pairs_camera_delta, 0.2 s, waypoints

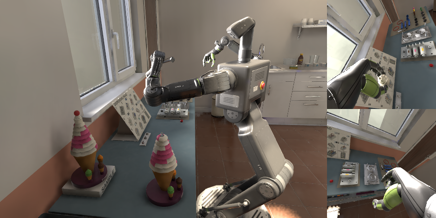R 372 -361 1597, -9 97 22, -76 -21 61, 38, tips 16 10 124, 15 83 125, 6 43 74, -10 40 66, -22 39 60. L -53 -156 1287, 4 94 35, 46 29 -84, 25, tips 15 -27 124, 24 -67 125, 6 -66 125, -10 -43 56, -22 -42 51. Base. Camera 648, -4 -94 -35

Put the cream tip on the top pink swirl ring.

R: position x=+0 y=+0 z=-1 rotation rx=+0.1 ry=+0.0 rz=-0.1 grip=+1 thumb thumb_x=+0 thumb_y=+0 thumb_z=+0 middle middle_x=+0 middle_y=+0 middle_z=+0 ring ring_x=+0 ring_y=+0 ring_z=+0 little little_x=+0 little_y=+0 little_z=-1 | L: position x=+0 y=+0 z=-1 rotation rx=+0.1 ry=+0.0 rz=+0.0 grip=-15 thumb thumb_x=+1 thumb_y=-10 thumb_z=-2 index index_x=-1 index_y=+5 index_z=-1 middle middle_x=+0 middle_y=+5 middle_z=-2 ring ring_x=+0 ring_y=+0 ring_z=+0 little little_x=+0 little_y=+0 little_z=+0 | base forward=-5 left=+11 turn_left=+2.7
